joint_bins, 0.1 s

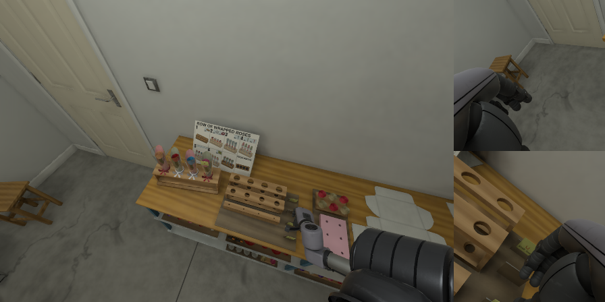R joints -47 22 95 -37 -46 108, 133 -483 122, 2 -6 -100, 42 -91 6, 21, tips 15 29 124, 22 65 125, 5 65 125, -11 40 66, -27 38 60. L joints 0 22 116 18 -78 10, 476 359 333, 0 0 -100, -100 0 0, 96, tips 15 12 123, 26 -105 124, 5 -106 125, -16 -106 122, -40 -102 103. Torso joints 677. Base. Head -48 52. Camera 210 -56 1024, 41 -46 -79, -74 -67 0

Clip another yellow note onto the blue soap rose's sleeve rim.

131 126 119 123 133 132 56 128 128 128 128 128 128 128 128 128 128 128 128 128 128 128 128 128 128 128 128 128 255 128 128 128 128 128 128 128 128 128 128 128 128 128 128 128 128 128 128 128 128 128
